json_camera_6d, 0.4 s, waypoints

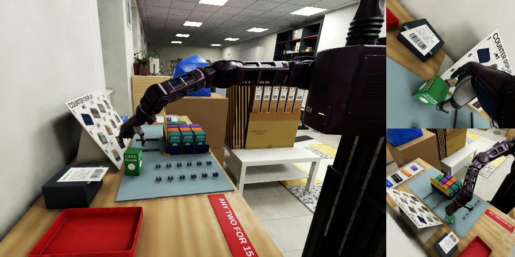R -217 53 664, -4 87 49, -100 -4 -1, 43, tips 13 1 105, 12 77 106, 5 36 63, -9 34 55, -18 33 49. Base. Camera 386, 4 -95 -30
{"arm": {"position": [-0.217, 0.053, 0.664], "rotation": [-0.007, 0.493, -0.870, -0.999, -0.039, -0.015], "gripper": 0.043, "thumb": [0.013, 0.001, 0.105], "index": [0.012, 0.077, 0.106], "middle": [0.005, 0.036, 0.063], "ring": [-0.009, 0.034, 0.055], "little": [-0.018, 0.033, 0.049]}, "base": [0.000, 0.000, 0.000]}

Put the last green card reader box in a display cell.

{"arm": {"position": [-0.219, 0.079, 0.671], "rotation": [0.001, 0.492, -0.871, -0.999, -0.037, -0.022], "gripper": 0.041, "thumb": [0.013, 0.001, 0.105], "index": [0.012, 0.077, 0.106], "middle": [0.005, 0.036, 0.063], "ring": [-0.009, 0.034, 0.055], "little": [-0.017, 0.033, 0.050]}, "base": [0.000, 0.000, 0.000]}
